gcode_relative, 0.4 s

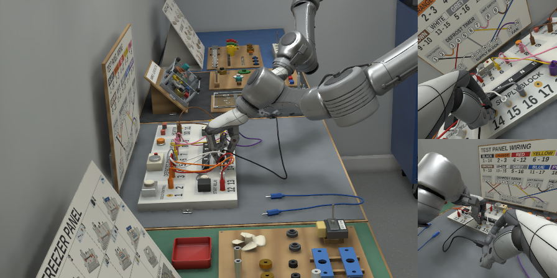R 550 -45 123, -12 55 -82, 98 20 -1, 0, tips 18 42 123, 20 62 124, 7 48 68, -11 47 61. L 692 67 52, 4 -1 -100, -100 0 -4, 0, tips 17 -40 134, 18 -61 136, 7 -48 68, -11 -47 60. Base. Camera 664 1783 734, 3 -94 -34, -100 -2 -5

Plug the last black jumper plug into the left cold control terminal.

T1 G91 G1 X0.0 Y0.0 Z0.0 A0.0 B0.0 C0.0 S0.1
T2 G91 G1 X-0.2 Y-0.8 Z-4.9
